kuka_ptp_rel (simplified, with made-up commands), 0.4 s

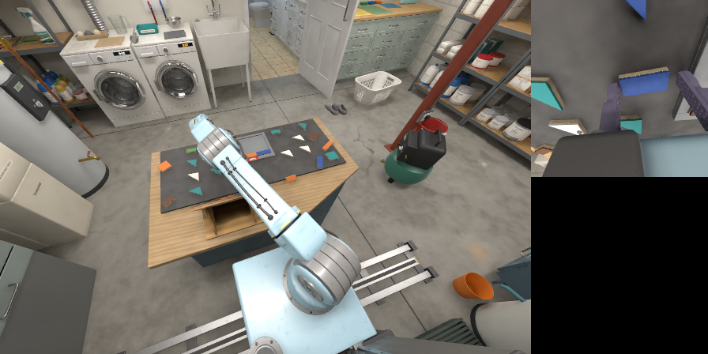R joints -25 75 -24 49 7 71 -19, 726 202 30, 0 0 -100, 8 -100 0, 61. Torso joints 595. Base. Camera 10 161 744, 57 -19 -80, -32 -95 0

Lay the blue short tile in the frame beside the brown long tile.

PTP_REL {A1 -0.01, A2 0.04, A3 0.01, A4 0.01, A5 0.04, A6 -0.07, A7 0.02}
GRIP(47.2)
